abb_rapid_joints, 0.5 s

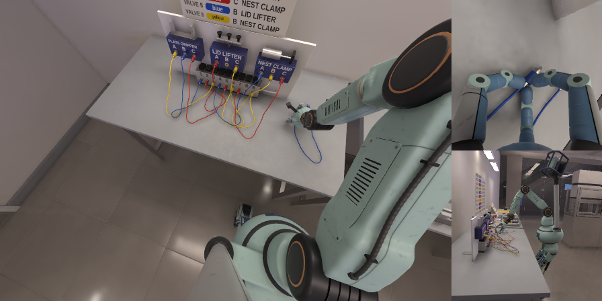R joints -1 37 117 -15 -19 68, 563 30 8, 60 10 -79, 52 -80 30, 10, tips 0 -11 133, 13 9 133, -10 6 133. Torso joints 285. Base. Head 18 68. Camera 25 228 661, 35 12 -93, 31 -95 0
MoveAbsJ [-0.7,37.1,117.1,-15.2,-19.2,68.2], vmax, fine, tool0;
g_MoveTo 10.2;
Set_thumb [0.0,-11.3,132.9];
Set_index [13.4,8.6,133.1];
Set_middle [-10.3,6.2,132.8];
Set_torso [285.3];
Set_base [0.0,0.0,0.0];
Set_head [18.2,68.1];

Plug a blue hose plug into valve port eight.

MoveAbsJ [-0.7,37.5,116.7,-15.2,-19.2,68.1], vmax, fine, tool0;
g_MoveTo 0.0;
Set_thumb [0.0,-8.5,131.0];
Set_index [8.1,5.2,130.1];
Set_middle [-4.6,3.1,129.7];
Set_base [-0.1,0.0,0.0];
Set_head [18.1,68.1];
